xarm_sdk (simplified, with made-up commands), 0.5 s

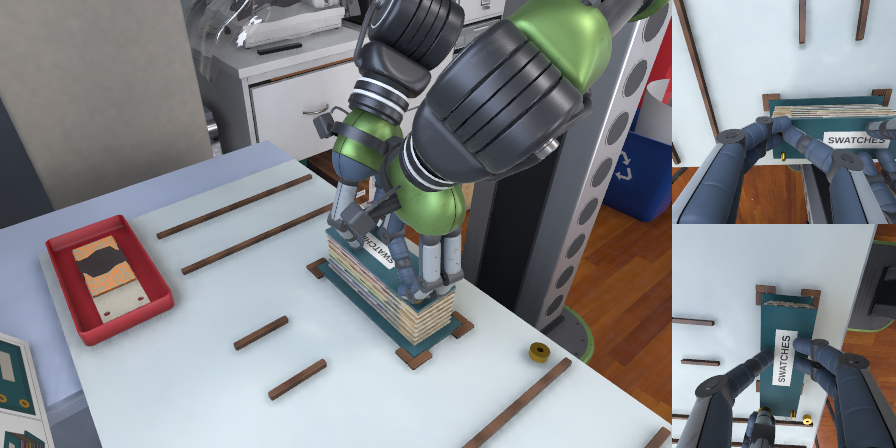R 461 117 98, 0 0 -100, -98 -18 0, 20, tips 0 -19 146, 12 18 147, -12 17 146. L 482 219 99, 1 1 -100, -13 -99 -1, 0, tips 0 7 142, 12 -1 144, -12 -8 147. Base. Camera 749 465 446, -46 -66 -60, -81 59 -3
right.set_servo_cartesian([461.2, 116.5, 98.4, -179.8, 0.1, -79.7])
right.set_gripper_position(135)
right.move_thumb(0.0, -19.4, 145.6)
right.move_index(11.5, 18.1, 146.9)
right.move_middle(-11.5, 17.3, 146.2)
left.set_servo_cartesian([481.5, 218.6, 98.6, -179.2, -0.5, -7.7])
left.set_gripper_position(0)
left.move_thumb(0.0, 7.2, 141.9)
left.move_index(11.5, -1.3, 143.7)
left.move_middle(-11.5, -8.4, 147.0)
base.move(0.0, 0.0, 0.0)

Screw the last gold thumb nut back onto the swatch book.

right.set_servo_cartesian([462.0, 117.0, 98.0, -179.8, 0.0, -79.7])
right.move_thumb(0.0, -18.8, 145.9)
right.move_index(11.5, 18.5, 146.2)
right.move_middle(-11.5, 17.4, 146.5)
left.set_servo_cartesian([481.5, 219.9, 95.8, -178.7, -0.2, -7.7])
left.move_thumb(0.0, 2.6, 140.6)
left.move_index(11.5, -0.5, 143.3)
left.move_middle(-11.5, 0.7, 142.5)
base.move(0.0, 0.1, 0.0)
